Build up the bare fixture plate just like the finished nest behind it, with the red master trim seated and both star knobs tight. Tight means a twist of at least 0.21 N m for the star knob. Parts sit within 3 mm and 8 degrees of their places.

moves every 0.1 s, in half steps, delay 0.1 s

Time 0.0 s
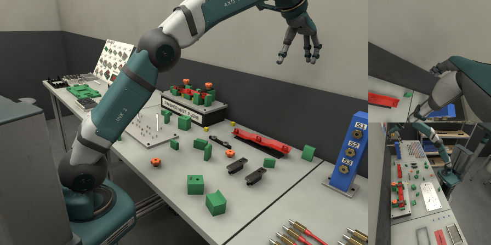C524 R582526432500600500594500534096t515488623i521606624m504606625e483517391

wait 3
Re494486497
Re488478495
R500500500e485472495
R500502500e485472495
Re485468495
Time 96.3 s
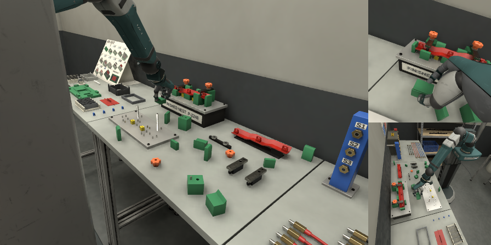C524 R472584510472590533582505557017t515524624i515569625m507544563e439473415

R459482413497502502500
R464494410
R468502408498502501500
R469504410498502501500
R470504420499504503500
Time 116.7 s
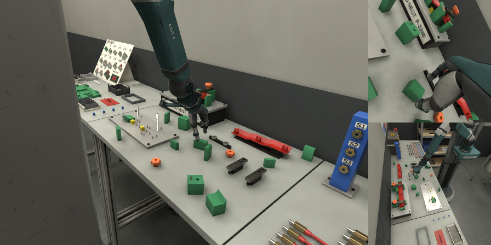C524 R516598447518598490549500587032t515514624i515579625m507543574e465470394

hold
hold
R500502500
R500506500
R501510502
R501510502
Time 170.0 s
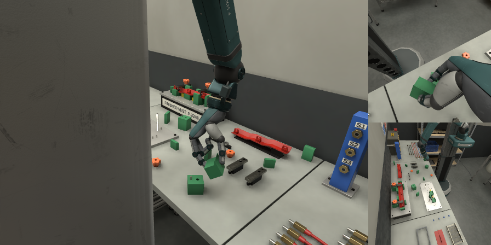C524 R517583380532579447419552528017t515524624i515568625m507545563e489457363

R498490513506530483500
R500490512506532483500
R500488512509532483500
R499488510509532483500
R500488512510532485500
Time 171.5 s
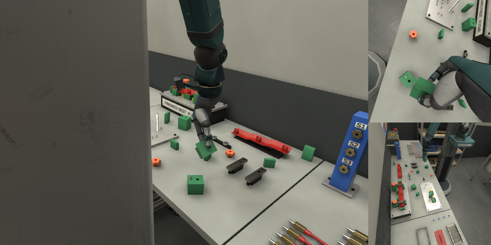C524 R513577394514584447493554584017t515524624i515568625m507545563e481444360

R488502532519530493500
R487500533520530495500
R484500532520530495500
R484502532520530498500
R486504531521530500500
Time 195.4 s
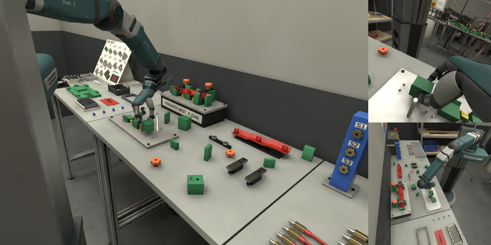C524 R462598469522592469422497437017t516525624i516569625m506545563e440499441

R500502500
hold
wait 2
R503500501
R503504501
R503506501
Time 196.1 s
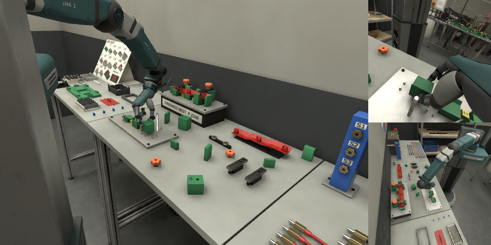C524 R463599469521593469422497437017t516525624i516569625m506545563e441500441

R501506502
R500504500
hold
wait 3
R500500500
R500502500
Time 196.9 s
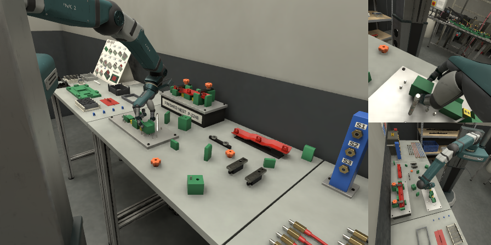C524 R463600469521593469422497437017t516525624i516569625m506545563e441502441

R499504498
hold
R498502501
R498502501
R500504500
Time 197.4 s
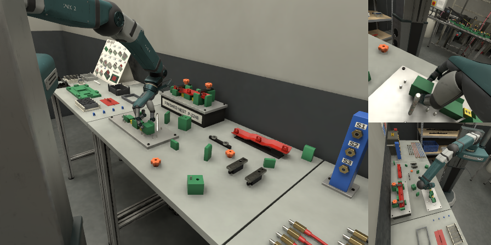C524 R462601469521592469422497437017t516525624i516569625m506545563e440503441

R500504500
hold
R498502501
R498504501
hold
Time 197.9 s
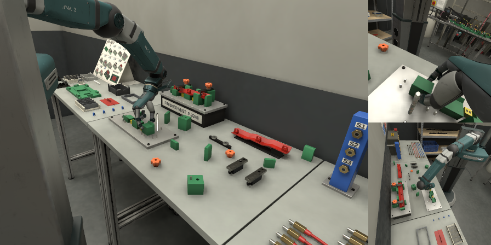C524 R462602469521592468422497437017t516525624i516569625m506545563e440504441

R500504500
hold
R500502500
R500502500
hold
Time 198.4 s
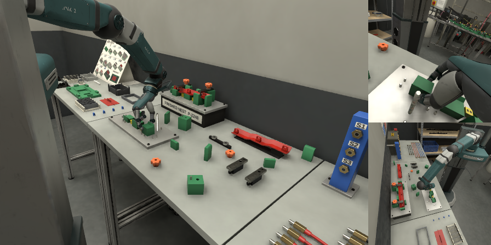C524 R462602469522592469422497437017t516525624i516569625m506545563e440504441

hold
Rt500509498i500490498
Rt499500500i500500501
Rt500498500i500502500
Rt500496500i501504500
R499500498t500496500
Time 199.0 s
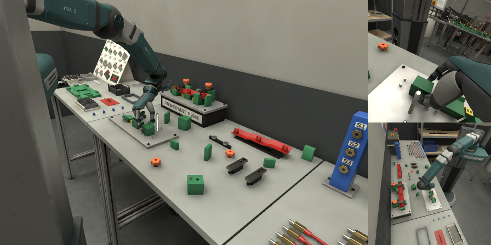C524 R462602469522592469422497437021t516522624i516572625m506545563e440505441

Ri500503500
Rt500497500m500499505
R500500500i499501500m500499506
Ri499501500m500500506
R500496500t499499500i499501500m500500506
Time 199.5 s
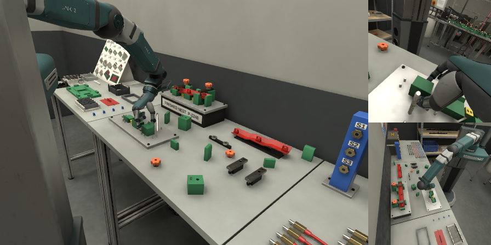C524 R462602469522592469422497437025t516519624i516574625m506544567e440504441

R500488500m500499505
R500470500m500499504
R498454497
R505436485499502503500m500500501
R519430468498504504500
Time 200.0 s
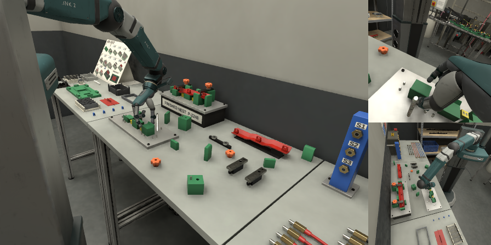C524 R462595469522592469422497437026t515518624i515575625m506544574e441493441

R539444448500510507500
R556468429501514509500
R564482419501516509500
R564486419499516510500
R562490420501518509500
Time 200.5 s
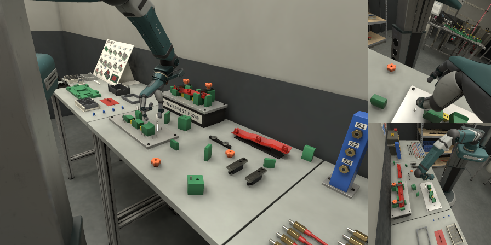C524 R474585453512594467417492445026t515518624i515575625m506544574e454480433

R561492421501518509500
R560490419502518508500
R558488420503518510500
R554486418502518508500
R551486420502520508500
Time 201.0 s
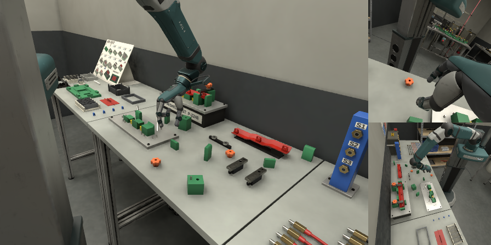C524 R490582432499595469410485459026t515518624i515575625m506544574e468476419

R546484427502518508500
R540486438502514508500
R531490457502510503500
R522494474501508502500
R510498490
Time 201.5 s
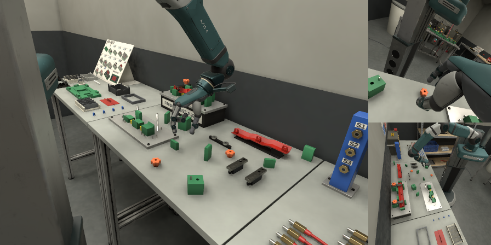C524 R500579416489595472406481471026t515518624i515575625m506544574e476475407

hold
R498500501
hold
B501500501
B506500510
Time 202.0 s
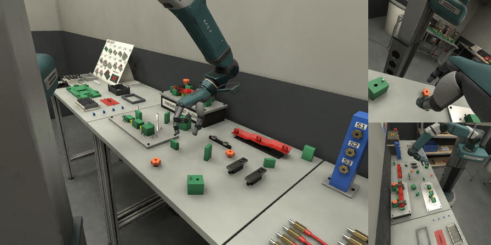C524 R501579415489595472406481472026t515518624i515575625m506544574e476476407

B517500526
R499500505 B529501545
R496500509 B538502558
R495500507 B542502565
B542502563
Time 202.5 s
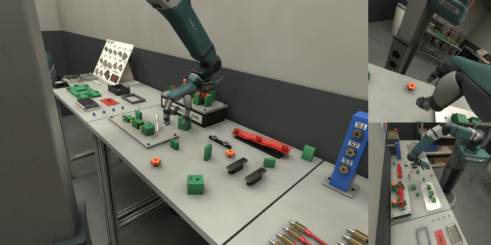C524 R487579439493595471411481459026t515518624i515575625m506544574e461476431

B538502558
B530501547
B519501529
B509500511
R507500492 B512500505
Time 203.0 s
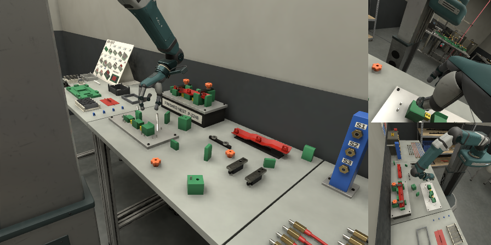C524 R465579465498595470418481445026t515518624i515575625m506544574e444476450

B526500507
B543501512
B554501515
B559501516
R500498500 B558501515
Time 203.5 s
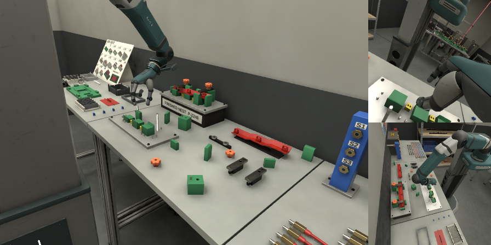C524 R452579483499595470420481443026t515518624i515575625m506544574e429476469

B552501514
B542501511
B526500506
B511500502
hold
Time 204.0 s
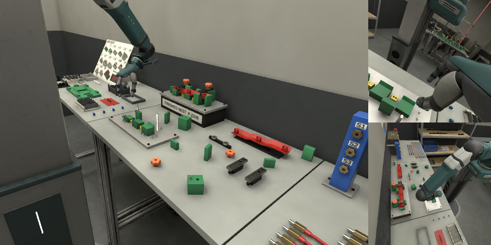C524 R436579502500595470423481440026t515518624i515575625m506544574e416476486

hold
hold
hold
hold
hold
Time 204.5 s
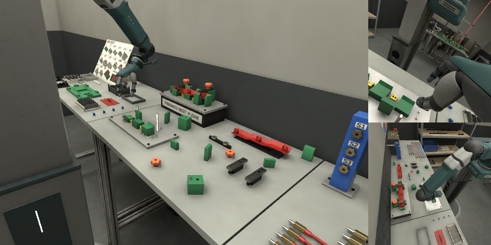C524 R436579502500595470423481439026t515518624i515575625m506544574e416476485

R499516498
R498532497
R498552497501498502500
R499562498503498501500
R497562499
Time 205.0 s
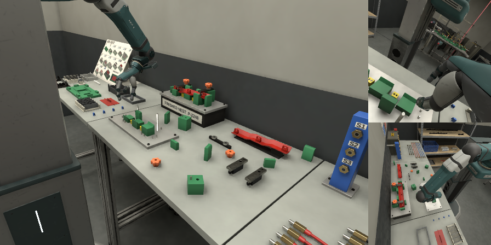C524 R436587501499595470423480439026t515518624i515575625m506544574e417483486

R498550501
R500536500
R502524499
R502514499
R502510499
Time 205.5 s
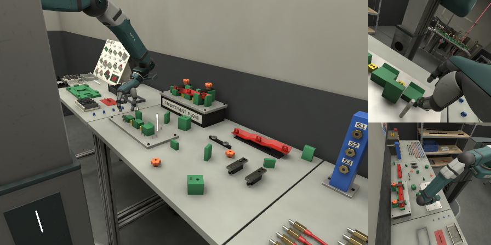C524 R436597501500596471423481439026t515518624i515575625m506544574e417491487

hold
hold
R500500500
hold
hold
R501504497500500500500
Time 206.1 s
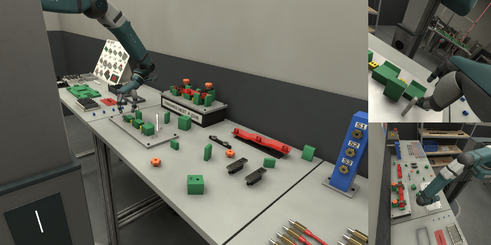C524 R436598501500596471423481439026t515518624i515575625m506544574e417492487

R501510497
R501514497
R501514497
R500512496
R500512496500500500500
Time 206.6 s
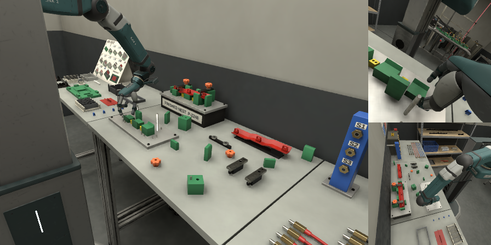C524 R436601500499596471423481439026t515518624i515575625m506544574e417494486

R499512498
R500512500
R501510502
hold
hold
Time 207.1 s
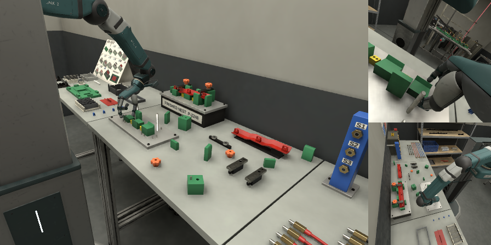C524 R436604500499596471423481439026t515518624i515575625m506544574e418497486

hold
R500498500t500501500i500499500
R503498501t500506499i500494499m500500499
Rt500505500i500495500m500500501
Ri500496500
Rt500499501i500497501m500500501
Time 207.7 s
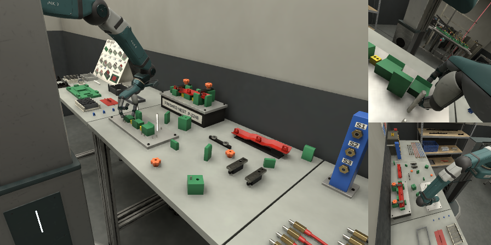C524 R437603501499596471423481439020t515522624i515571625m506543574e418497486

Ri499500500
Rt501507499i501493499m500500499
Rt502515497i502486496m500500497
Rt502522494i503480494
Rt501520495m500500497
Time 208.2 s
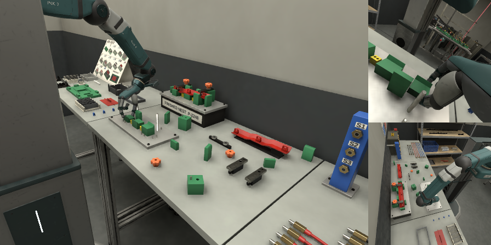C524 R437603501499596471423481439017t515523624i516568625m507544572e418497486

Rm500500497
Rm500500497
Rm500500497
Rm500500497
hold
R500496500t502520495m500500497
R498494501
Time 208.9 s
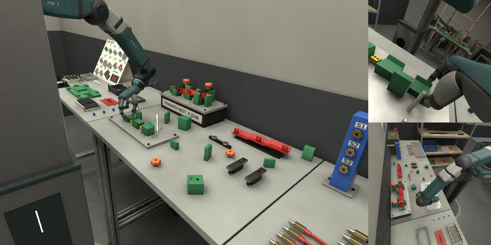C524 R437603501499596471423481439017t515523624i516568625m507544566e418497486

R498492501
R500492500m500501498
R502492499
R502492499
R500490500
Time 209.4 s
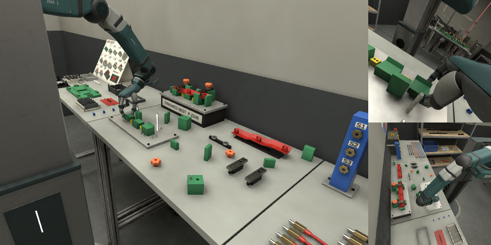C524 R437601501499596471423481439017t515524624i516568625m507545563e418495486

R499490498
R499490498
R499492498
R500494500
hold
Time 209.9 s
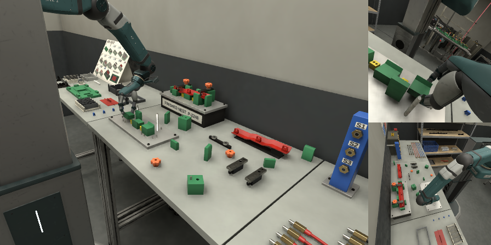C524 R437599500499596471423481439017t515524624i516568625m507545563e418493486

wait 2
R500496500
R498488501
R496470500
R491454501501500497500
R488446503500506488500
